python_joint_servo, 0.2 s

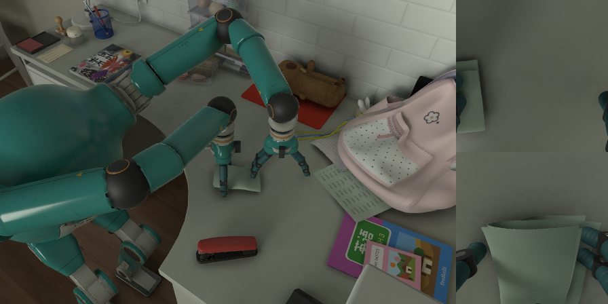R joints 143 -7 -83 58 103 -86 -31, 360 278 19, 4 -2 -100, -57 82 -4, 88, tips 0 -54 146, 12 52 146, -12 51 147. L joints -16 122 46 106 -73 74 66, 483 374 31, 5 3 -100, 86 51 6, 126, tips 0 75 145, 12 -74 147, -12 -74 147. Torso joints 268. Camera 754 -259 829, -40 56 -73, 82 57 -1
right.servo_j([2.502, -0.118, -1.454, 1.011, 1.802, -1.493, -0.536])
right.gripper.move(0.088)
right.move_thumb(0.000, -0.054, 0.146)
right.move_index(0.012, 0.052, 0.146)
right.move_middle(-0.012, 0.051, 0.147)
left.servo_j([-0.280, 2.133, 0.806, 1.851, -1.276, 1.289, 1.147])
left.gripper.move(0.126)
left.move_thumb(0.000, 0.075, 0.145)
left.move_index(0.012, -0.074, 0.147)
left.move_middle(-0.012, -0.074, 0.147)
torso.move(0.268)

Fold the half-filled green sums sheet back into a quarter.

right.servo_j([2.510, -0.148, -1.462, 0.976, 1.799, -1.508, -0.541])
right.gripper.move(0.080)
right.move_thumb(0.000, -0.051, 0.146)
right.move_index(0.012, 0.046, 0.146)
right.move_middle(-0.012, 0.046, 0.147)
left.servo_j([-0.281, 2.133, 0.806, 1.849, -1.276, 1.288, 1.146])
